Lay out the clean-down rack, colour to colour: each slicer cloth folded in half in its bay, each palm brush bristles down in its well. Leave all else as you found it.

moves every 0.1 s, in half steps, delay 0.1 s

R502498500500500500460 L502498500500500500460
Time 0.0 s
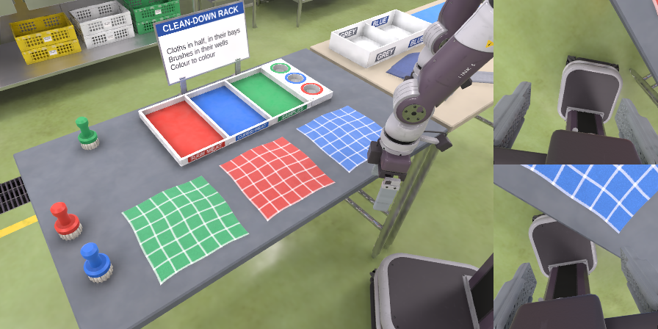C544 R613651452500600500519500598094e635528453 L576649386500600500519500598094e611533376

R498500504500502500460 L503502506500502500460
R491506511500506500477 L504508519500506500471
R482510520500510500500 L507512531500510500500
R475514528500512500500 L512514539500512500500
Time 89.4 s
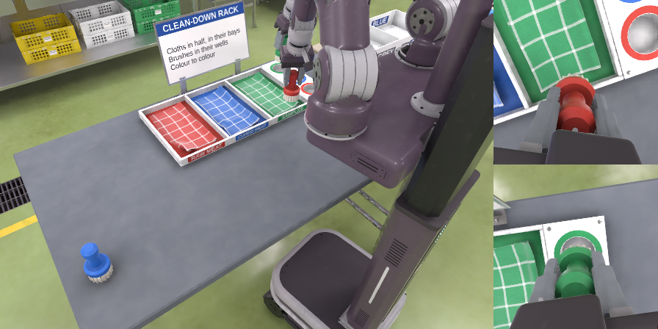C544 R534658574481595524578500562035e573551524 L539659511498598520599500510034e543541466

hold
hold
hold
R498502498
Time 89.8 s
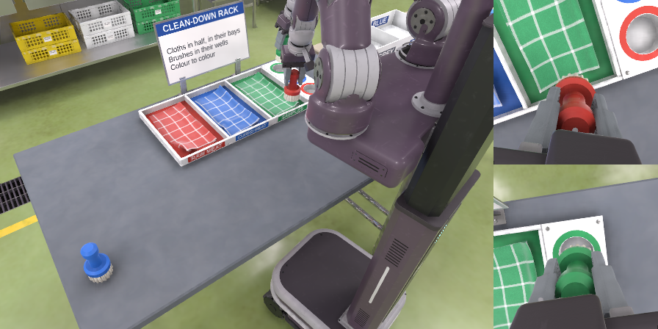C544 R534658574481595524578500562035e573551524 L539659511498598520599500510034e543541466

R498508498
R496514498
R494518497
R494520497500502500500
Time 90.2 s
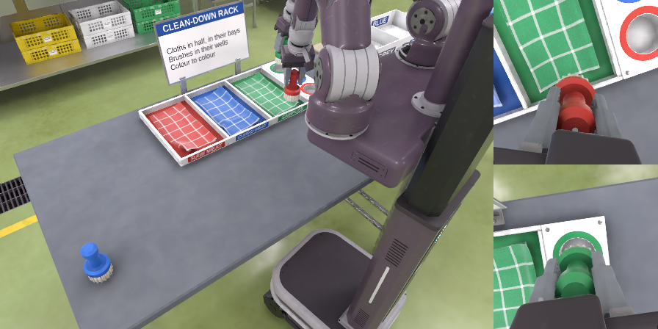C544 R533662574481595524578500562035e572554524 L539659511498598520599500510034e543541466

R496518498
R498518498
R500518498
R502516498
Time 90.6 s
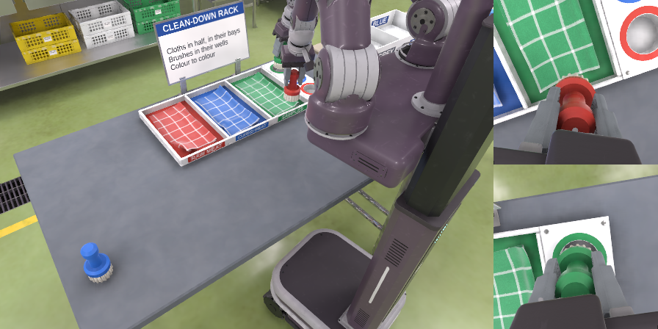C544 R532667575481595524579500562035e571558526 L539659511498598520599500510034e543541466

R502518496
R500518496
R500516496
R500514496
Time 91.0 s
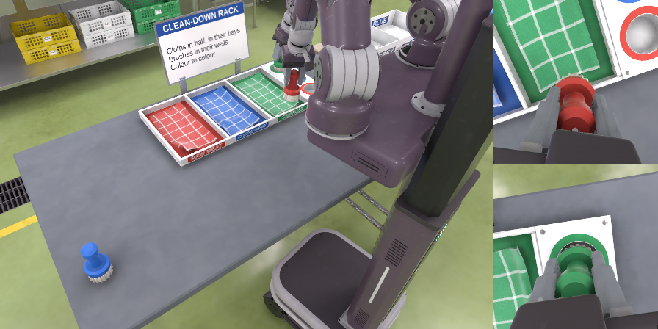C544 R533671574481595524579500562035e570561526 L539659511498598520599500510034e543541466

R502512498
R502508498
R500504496
hold
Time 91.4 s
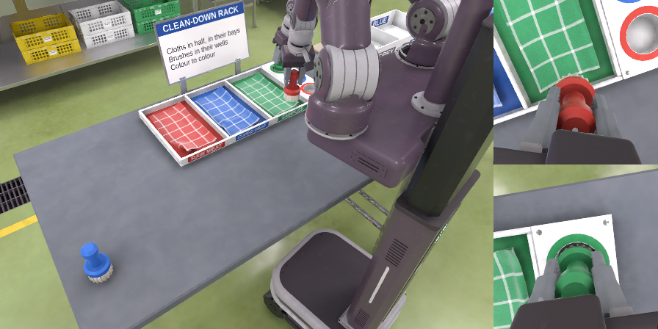C544 R533673574481595524579500562035e570563527 L539659511498598520599500510034e543541466

hold
hold
R500500498500500500527
hold
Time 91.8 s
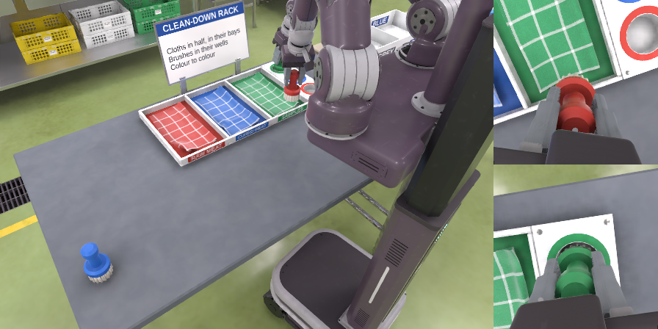C544 R533674574481595524579500562052e570563527 L539659511498598520599500510034e543541466

R500498498
hold
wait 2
R500492496
R501484494
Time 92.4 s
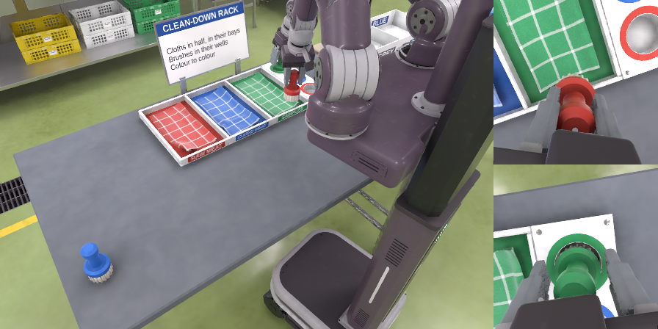C544 R533673574481595524579500562062e570563527 L539659511498598520599500510034e543541466

R503472490
R505460486
R508450485
R510446485
